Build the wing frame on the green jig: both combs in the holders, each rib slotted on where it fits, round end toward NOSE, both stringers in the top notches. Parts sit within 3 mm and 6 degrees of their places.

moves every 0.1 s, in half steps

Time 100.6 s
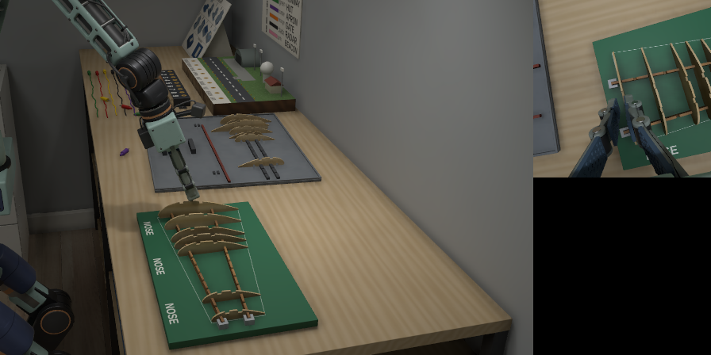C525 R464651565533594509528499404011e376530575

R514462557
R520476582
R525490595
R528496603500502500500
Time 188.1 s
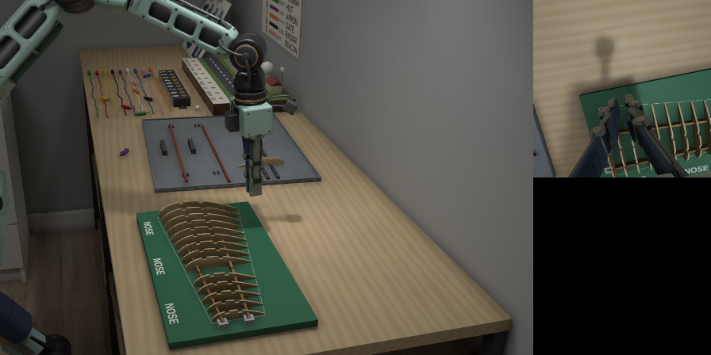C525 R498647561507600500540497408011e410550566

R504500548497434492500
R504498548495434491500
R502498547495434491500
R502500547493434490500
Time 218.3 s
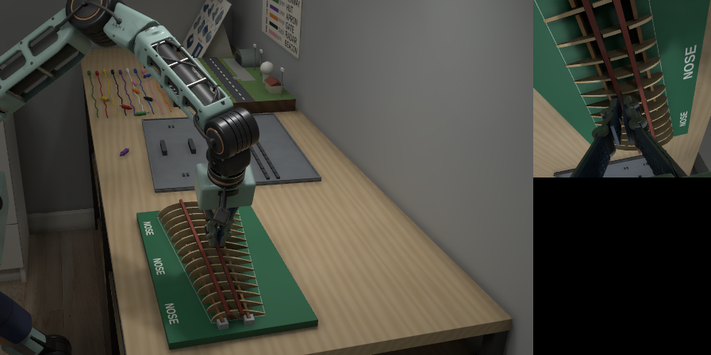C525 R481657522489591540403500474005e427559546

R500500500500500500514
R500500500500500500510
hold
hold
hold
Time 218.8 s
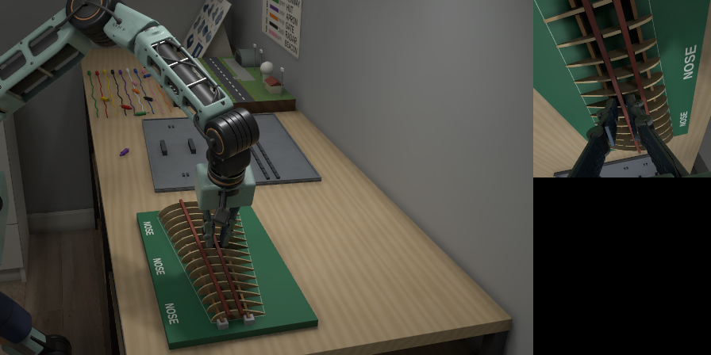C525 R481657522489591540403500474016e427559546

R500488500
R498472499
R488454497
R477442494
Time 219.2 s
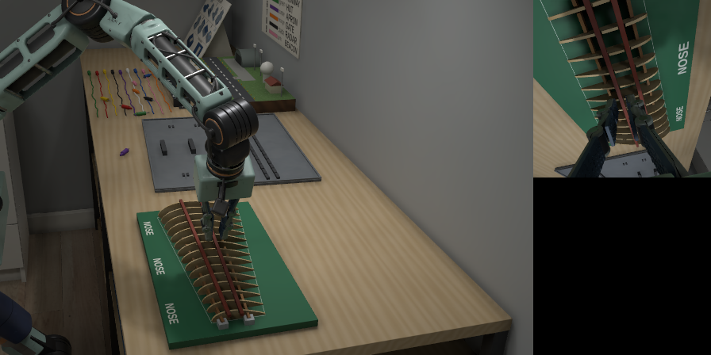C525 R480651521490591540403500474016e424556546

R455432488
R437428480e447448500
R429430478e441448499
R430438479e443452496
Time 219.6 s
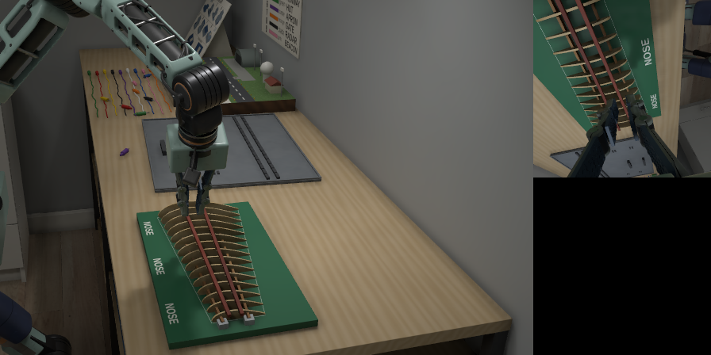C525 R468636518490591540403501475016e413545546

R438450482e448460494
R448464485e459470494
R461476489e469480495
R475486493e482488496
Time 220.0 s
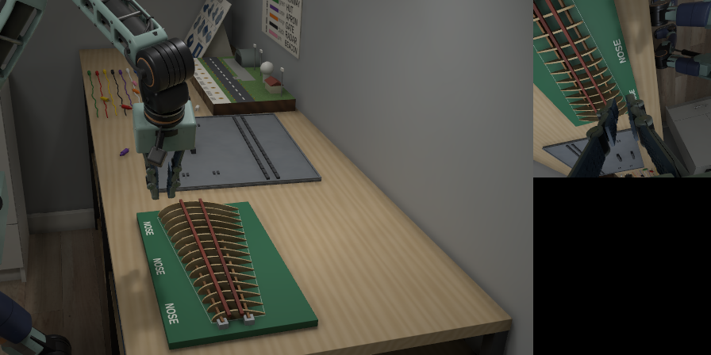C525 R457627515490591540403501474016e403538544

R486494496e492496498
hold
hold
hold
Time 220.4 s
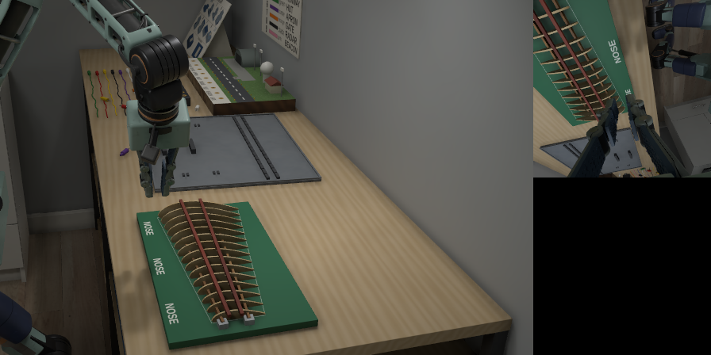C525 R455627514490591540403501474016e402537544

hold
hold
hold
hold
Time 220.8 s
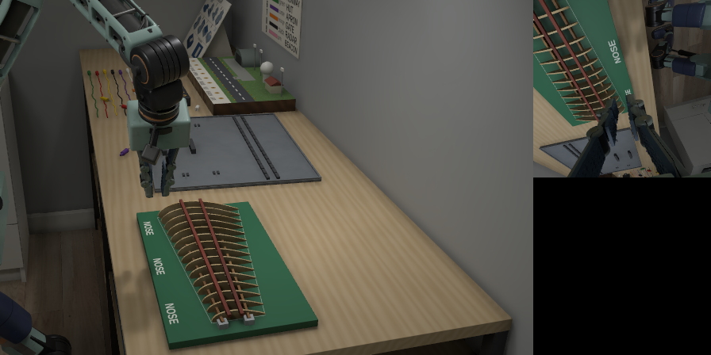C525 R455627514490591540403500474016e402537544

hold
hold
hold
hold
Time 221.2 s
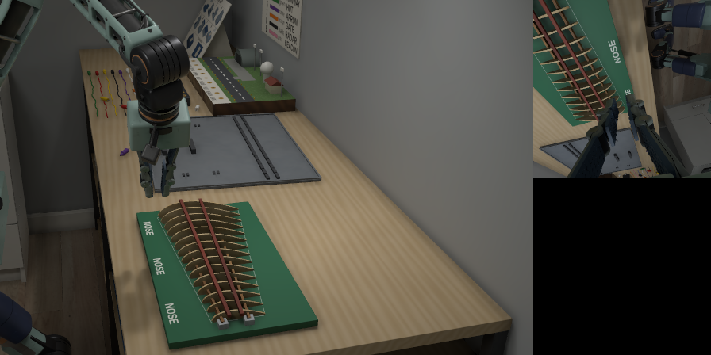C525 R455627514490591540403500474016e402537544

done
